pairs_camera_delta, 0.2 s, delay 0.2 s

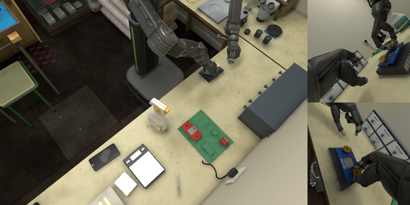R 311 -174 1232, 0 43 90, 96 26 -12, 15, tips 8 25 104, 19 54 105, 4 53 105, -9 36 47, -18 35 43. L 440 -238 1247, -5 94 34, 5 -34 94, 38, tips 13 -14 105, 20 -65 105, 5 -64 105, -8 -34 55, -18 -33 50. Base. Camera 1903, 0 -43 -90

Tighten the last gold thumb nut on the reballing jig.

R: position x=-1 y=+0 z=+1 rotation rx=+0.0 ry=+5.7 rz=+12.2 grip=-15 thumb thumb_x=+16 thumb_y=+36 thumb_z=-20 index index_x=-2 index_y=-19 index_z=-8 middle middle_x=+0 middle_y=-15 middle_z=-7 ring ring_x=+0 ring_y=+0 ring_z=+0 little little_x=+0 little_y=+0 little_z=+0 | L: position x=+0 y=+0 z=+0 grip=+1 thumb thumb_x=+1 thumb_y=+0 thumb_z=+0 index index_x=-1 index_y=+0 index_z=+0 ring ring_x=+0 ring_y=+0 ring_z=+0 little little_x=+0 little_y=+0 little_z=-1 | base forward=+0 left=+0 turn_left=+0.0
